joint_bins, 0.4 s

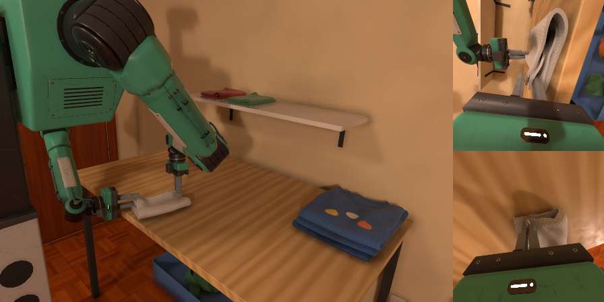R joints 42 -2 -79 67 43 -90 81, 470 90 38, -9 -13 -99, -22 -96 15, 4. L joints 15 35 -107 92 -82 -86 36, 309 138 35, 97 -22 -6, -6 1 -100, 18. Torso joints 808. Base. Camera -214 -808 584, 69 65 -32, 69 -72 4

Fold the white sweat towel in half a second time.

128 128 128 128 128 128 128 4 132 134 124 129 129 127 133 41 128 128 128 128
